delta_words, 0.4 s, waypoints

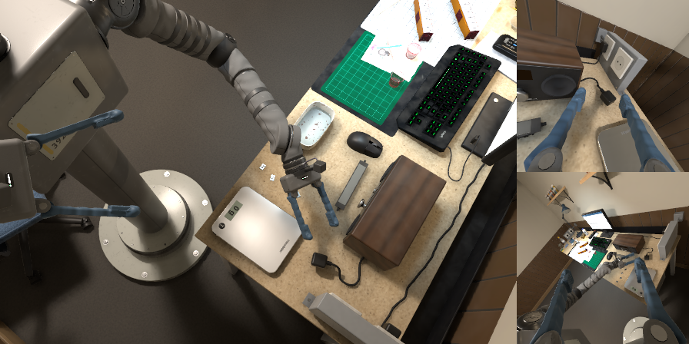R -193 520 213, 83 45 34, 15 41 -90, 124. L 171 1001 232, 38 36 -86, -86 -20 -46, 70. Camera 1092, 1 93 36, 100 -1 0

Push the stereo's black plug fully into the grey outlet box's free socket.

R right 0 L left 13 down 6 near 42 tipaway 4 cw 3 tipright 13
